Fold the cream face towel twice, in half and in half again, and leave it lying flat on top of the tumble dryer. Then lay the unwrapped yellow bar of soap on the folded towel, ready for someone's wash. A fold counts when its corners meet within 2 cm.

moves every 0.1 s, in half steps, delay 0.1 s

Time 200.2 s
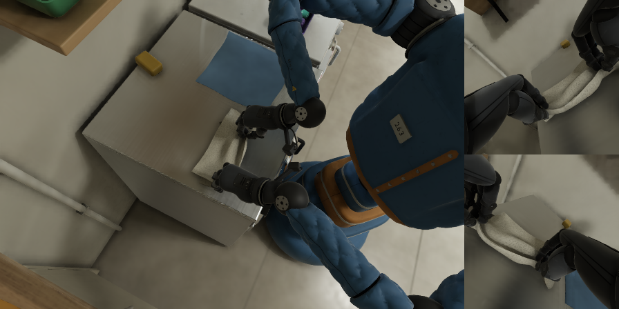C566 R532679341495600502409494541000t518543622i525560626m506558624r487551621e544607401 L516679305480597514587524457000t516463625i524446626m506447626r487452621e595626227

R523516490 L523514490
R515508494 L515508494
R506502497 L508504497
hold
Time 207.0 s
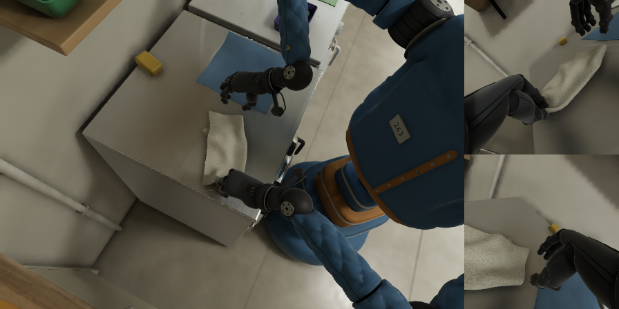C566 R525673365489599504407488536042t517517624i526576624m506576625r485576621e555601427 L519683304480597514587524457000t516463625i524446626m506447626r487452621e597629225

R526498499
hold
hold
hold
R479506494500494498500t500501500i500499500r500496500
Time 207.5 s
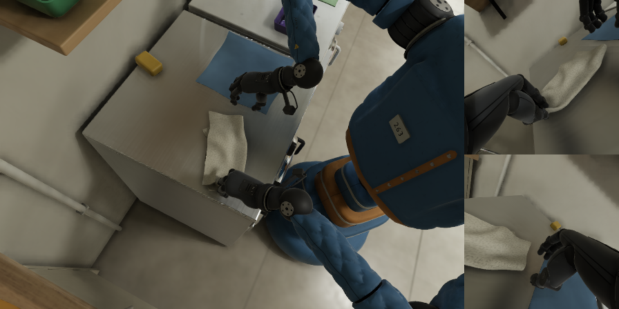C566 R528673365490599504407490535042t517517624i526576624m506576625r485576621e555601428 L519683304480597514587524457000t516463625i524446626m506447626r487452621e597629225

R455516487498488496500t501509499i500496500m500498500
R443522484498486496500t500503500i500499500r500498500
R443522484498486498500t500506500i500497500r500499500e493502489
R453532487498486496500t501515497i499491499m500495499e492508485
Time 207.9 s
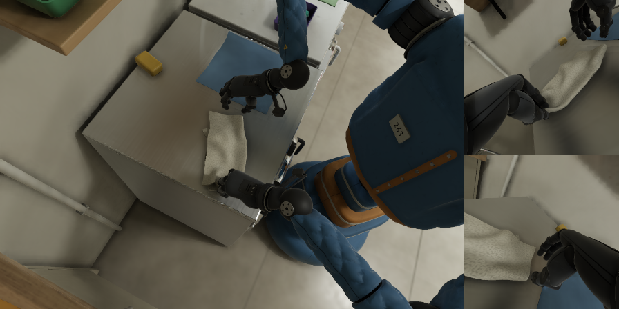C566 R520676363493600503404492528035t517522623i526573624m506574624r485573621e555602427 L519683304480597514587524457000t516463625i524446626m506447626r487452621e597629225

R467540490498486496500t500502500i500499500m500499500e493514489
R482540496498484496500t500495500e496514496
R494530497498486498500t499493502i500501501m500498501r500498500
R502516500498492500500t500501500i500498500m500499500r501494500
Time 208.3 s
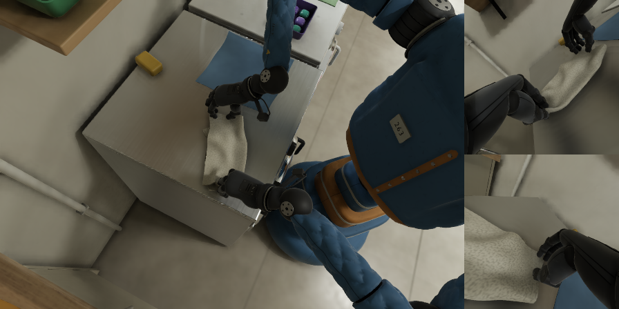C566 R512685361496600501401496516030t517525623i526571624m506572624r485572621e554605426 L519683304480597514587524457000t515463625i524446626m506447626r487452621e597629225

R508506499t501512498i499493499m500497499
R510506501t503524493i499487497m500494498r500495500
R510506501t504531488i499483494m500492497
R510504501t503524490i499485495m500492498r500498500
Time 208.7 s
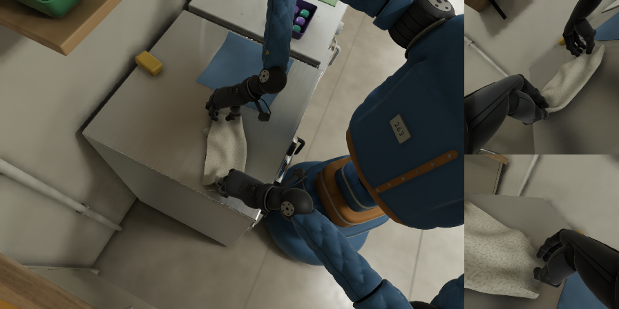C566 R513686360496600500401496513015t517535621i525565624m506569624r486566621e554605426 L519683304480597514587524457000t515463625i524446626m506447626r487452621e597629226

R512502499t502515494i499488496m500493498r500497500
R512502499i499487496m500495499
R512502499t502515494i499485496m500495499r500497500
R512502499t502515493i499484495m500494499r500497500
